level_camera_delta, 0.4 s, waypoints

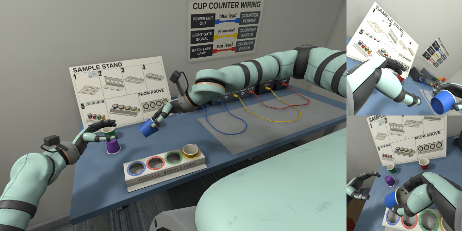R -72 281 429, -75 53 -40, -20 40 90, 37, tips 12 14 104, 17 63 105, 4 64 105. L -197 298 427, 94 5 33, 33 1 -94, 66, tips 13 0 105, 18 -78 105, 3 -79 105. Base. Camera 444, -2 51 86, 100 4 0

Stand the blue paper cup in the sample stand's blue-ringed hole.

R498510495518488485486t500504500i500498500m500498500 L463502519489503529501t500500500i500500500m500500500
